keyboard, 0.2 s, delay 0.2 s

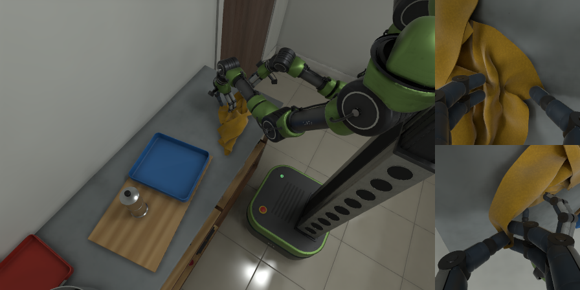R 174 873 875, -64 77 -9, -22 -29 -93, 0, tips 0 -5 141, 12 8 144, -12 7 144. L 80 945 801, 22 94 -26, -61 35 71, 54, tips 0 36 145, 12 -35 146, -12 -35 146. Base. Camera 978, 3 85 52, 100 -4 0

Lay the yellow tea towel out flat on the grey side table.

R> d1 L> thumb 0 1 0
